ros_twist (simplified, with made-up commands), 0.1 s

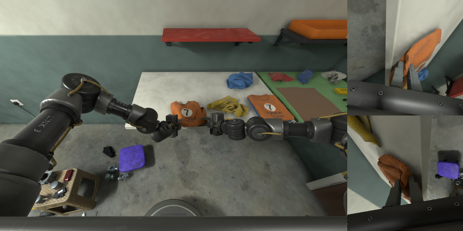R 577 -179 837, 70 42 -58, -64 0 -77, 18. L 571 -31 832, 71 -40 -58, 64 1 77, 10. Base. Head 0 49. Camera 129 0 1394, 66 0 -75, 0 -100 0

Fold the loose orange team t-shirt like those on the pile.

right_twist: {linear: {x: 0.002, y: 0.001, z: 0.005}, angular: {x: 0.00, y: 0.00, z: 0.00}}
right_gripper: {position: 0.009}
left_twist: {linear: {x: 0.000, y: 0.000, z: 0.000}, angular: {x: 0.00, y: 0.00, z: 0.00}}
left_gripper: {position: 0.006}
cmd_vel: {linear: {x: 0.000, y: 0.000}, angular: {z: 0.00}}
head: {pan: 0.00, tilt: 0.00}
